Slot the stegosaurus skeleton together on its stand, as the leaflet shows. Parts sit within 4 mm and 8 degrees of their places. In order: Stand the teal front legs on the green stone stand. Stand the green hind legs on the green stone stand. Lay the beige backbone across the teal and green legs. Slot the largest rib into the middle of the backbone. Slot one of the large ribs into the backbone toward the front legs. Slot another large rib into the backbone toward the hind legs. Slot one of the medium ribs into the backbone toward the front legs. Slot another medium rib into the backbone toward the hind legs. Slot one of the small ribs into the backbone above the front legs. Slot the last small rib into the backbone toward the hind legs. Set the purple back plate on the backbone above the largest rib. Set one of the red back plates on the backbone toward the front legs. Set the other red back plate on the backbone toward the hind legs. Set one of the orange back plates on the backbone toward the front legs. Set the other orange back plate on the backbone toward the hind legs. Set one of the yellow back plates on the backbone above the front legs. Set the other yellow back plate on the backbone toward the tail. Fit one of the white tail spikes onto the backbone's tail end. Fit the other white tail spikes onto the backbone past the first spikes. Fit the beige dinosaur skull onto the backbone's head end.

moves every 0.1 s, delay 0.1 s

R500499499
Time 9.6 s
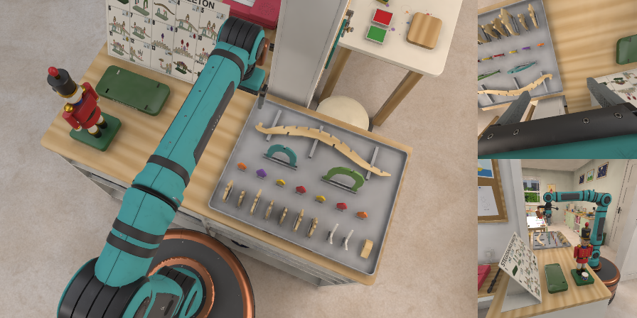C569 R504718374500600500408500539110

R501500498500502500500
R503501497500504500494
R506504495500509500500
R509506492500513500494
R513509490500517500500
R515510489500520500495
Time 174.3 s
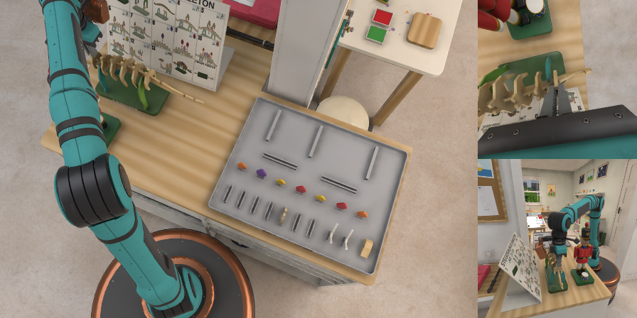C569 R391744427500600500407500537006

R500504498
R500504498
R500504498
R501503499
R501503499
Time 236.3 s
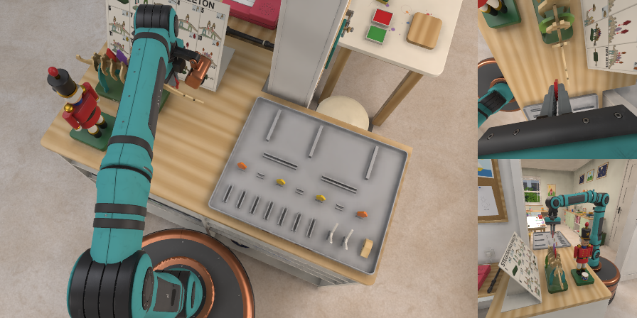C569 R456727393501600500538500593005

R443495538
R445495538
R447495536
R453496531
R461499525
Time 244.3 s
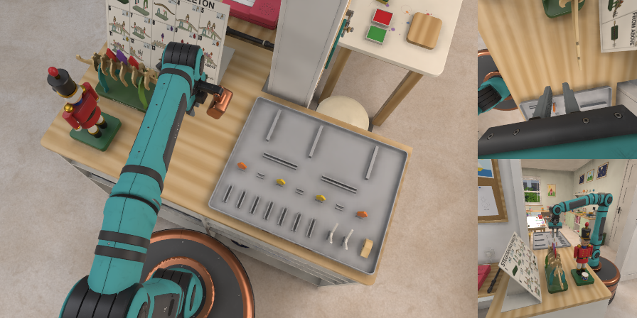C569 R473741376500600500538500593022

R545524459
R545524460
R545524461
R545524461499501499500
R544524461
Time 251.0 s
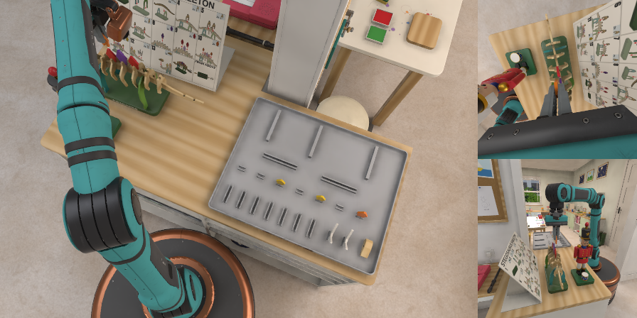C569 R407715419501600500538500593005

R476529512
R487537506
R494538502
R498533500
R500526499
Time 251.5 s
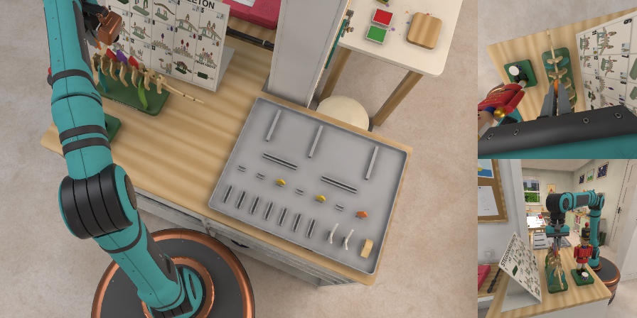C569 R399727423500600500538500593005

R500516499
hold
hold
hold
hold
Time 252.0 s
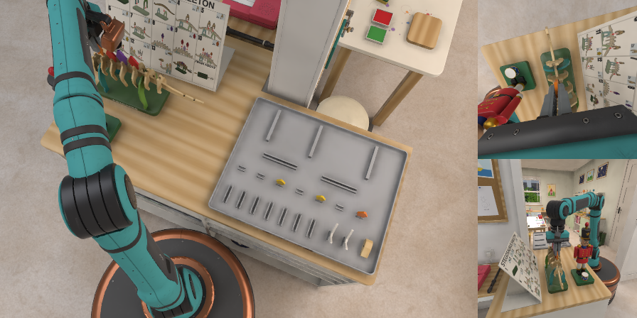C569 R399732423500600500538500593005

R501499499
hold
hold
R502499498
hold
hold
R501498499
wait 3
R501500499
R501501499
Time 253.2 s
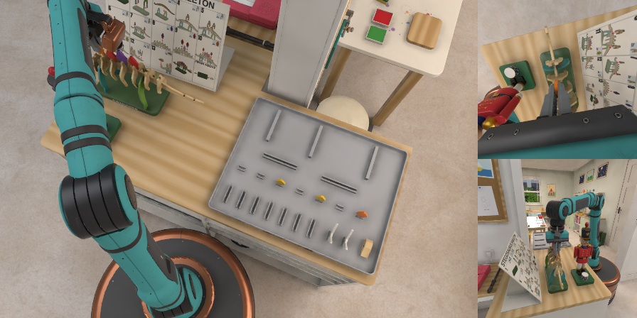C569 R399732423500600500538500593005

R501503499
R500503499
R500504499
R500504499
R500504499
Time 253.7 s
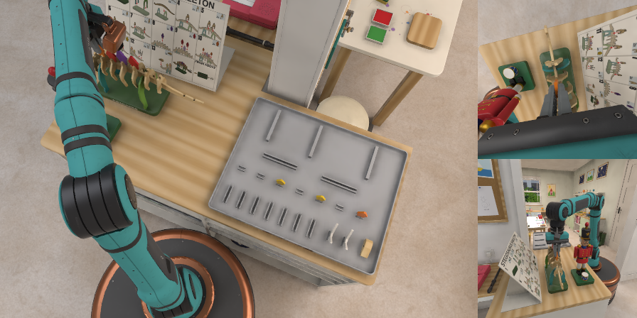C569 R399734423500600500538500593005

R500504499
R501504499
R501504499
R501503499
R501503499
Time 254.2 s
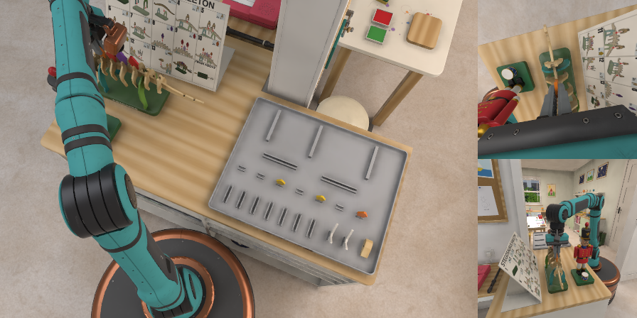C569 R399736424500600500538500593005

R501503499
R501503499
R500503499
hold
R500501499
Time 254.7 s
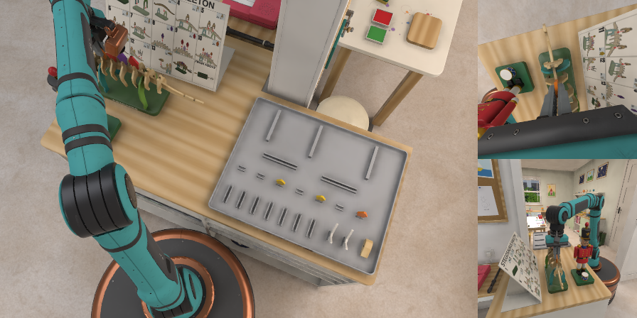C569 R399738424500600500538500593005

R500501498
hold
R501501498
hold
R501501499
hold
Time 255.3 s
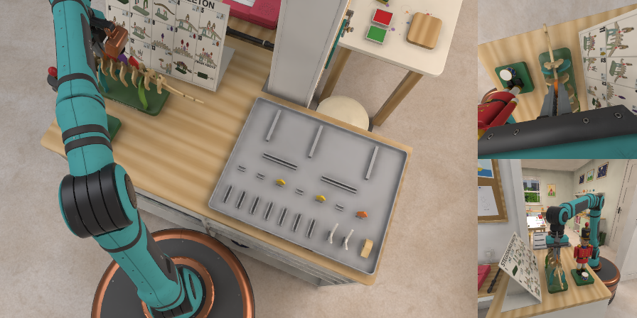C569 R399739423500600500538500593005

R500499499
hold
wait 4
R501499499500500500514
R501498499500500500513
hold
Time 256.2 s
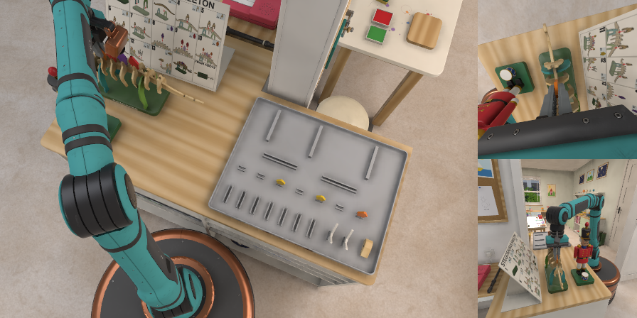C569 R399739424500600500538500593017

hold
hold
R500498499
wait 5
R500498498
hold
hold
hold
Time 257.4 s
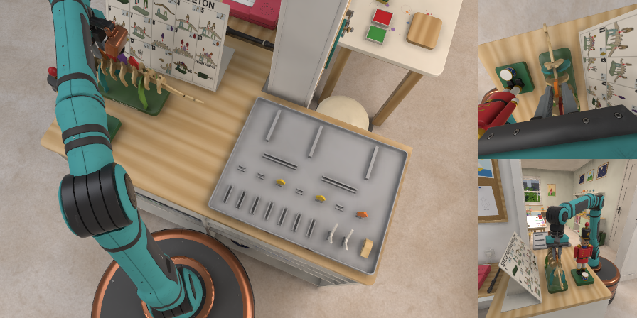C569 R399738423500600500538500593018

R501490499
R501481499
R500468498
R501460497
R509458493
R519463488500500500504
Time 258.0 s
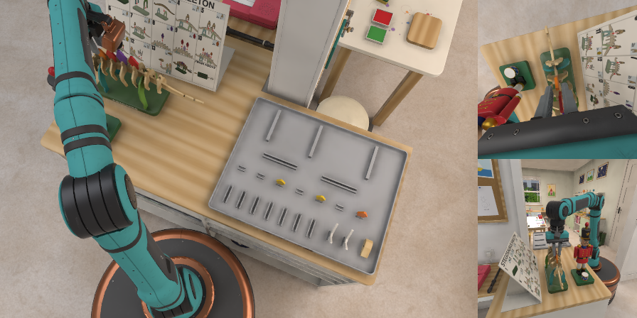C569 R399731423500600500538500593018

R534474481
R546486474
R554493470
R558496468
R559498467
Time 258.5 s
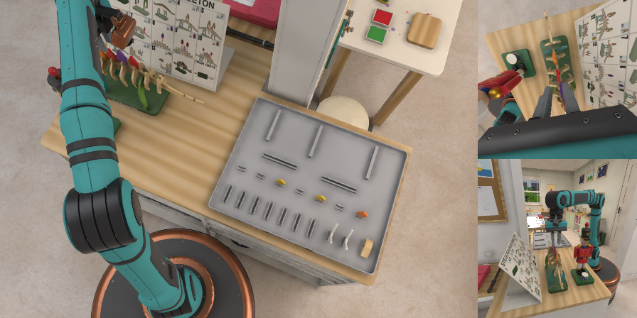C569 R412722417500600500538500593022

R560500465
R560500466
R560500466
R559502467
R559504467
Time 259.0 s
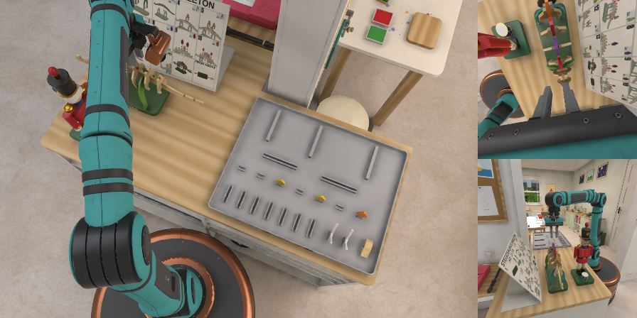C569 R435722405500600500538500593022

R558507467
R558509466
R558511465
R557512463
R557513463
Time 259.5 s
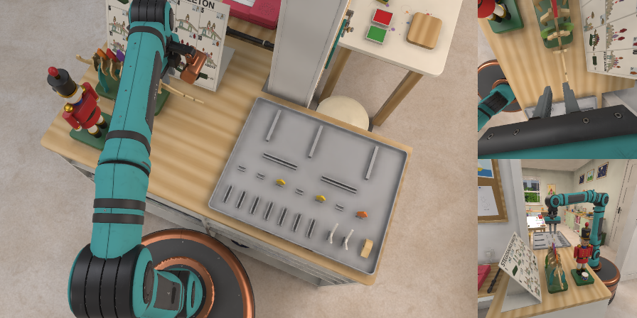C569 R457725392500600500538500593022

R557513463
R556512464
R556512465
R556512466
R556511466
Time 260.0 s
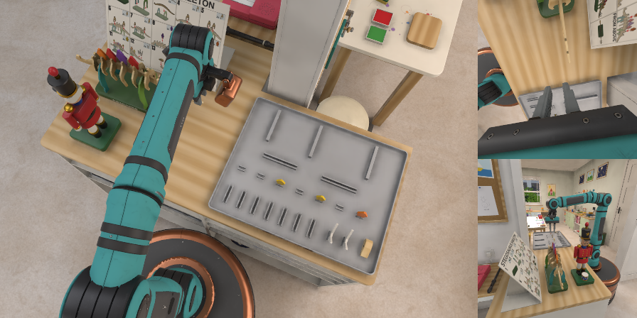C569 R479730379499600500538500593022

R557512465
R558512465
R557513465
R556512465
R555511465
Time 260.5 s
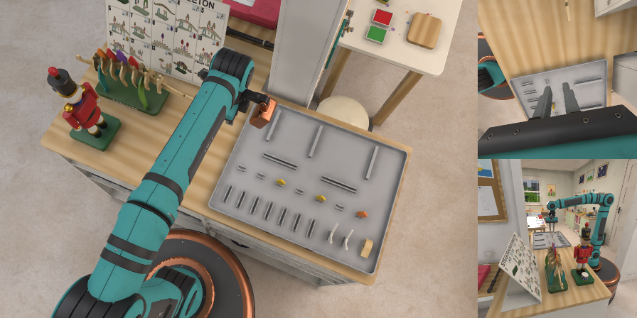C569 R501735366499600500538500593022

R556511464
R557512465
R557513465
R558514466
R558514465
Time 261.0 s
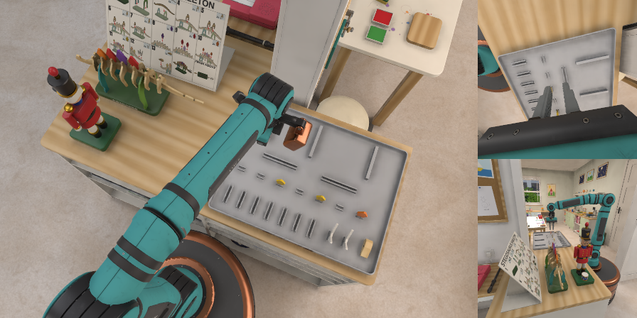C569 R523740353499600500538500593022

R557514465
R556513465
R555513465
R555512464
R555513464500501499500
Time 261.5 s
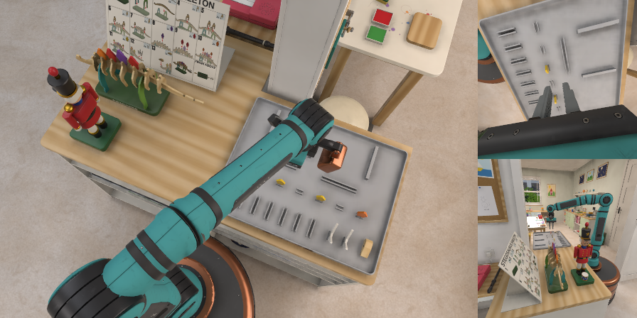C569 R545746341499600500538500593022

R555514465
R556514467
R557513468
R558513467
R557512466
